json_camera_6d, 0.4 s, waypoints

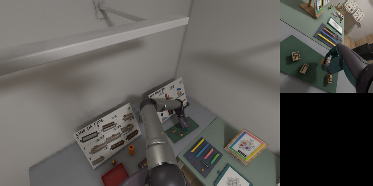R 358 292 1009, 0 73 69, 55 58 -61, 13, tips 15 26 124, 16 64 125, 7 44 66, -10 40 59, -21 39 53. Base. Camera 962, 0 -73 -69
{"arm": {"position": [0.358, 0.292, 1.009], "rotation": [0.838, -0.372, 0.400, 0.546, 0.575, -0.609], "gripper": 0.013, "thumb": [0.015, 0.026, 0.124], "index": [0.016, 0.064, 0.125], "middle": [0.007, 0.044, 0.066], "ring": [-0.010, 0.040, 0.059], "little": [-0.021, 0.039, 0.053]}, "base": [0.000, 0.000, 0.000]}

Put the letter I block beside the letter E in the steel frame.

{"arm": {"position": [0.358, 0.283, 1.002], "rotation": [0.838, -0.372, 0.400, 0.546, 0.575, -0.610], "gripper": 0.000, "thumb": [0.016, 0.039, 0.120], "index": [0.017, 0.051, 0.121], "middle": [0.007, 0.045, 0.063], "ring": [-0.010, 0.041, 0.057], "little": [-0.021, 0.040, 0.052]}, "base": [0.000, 0.000, 0.000]}
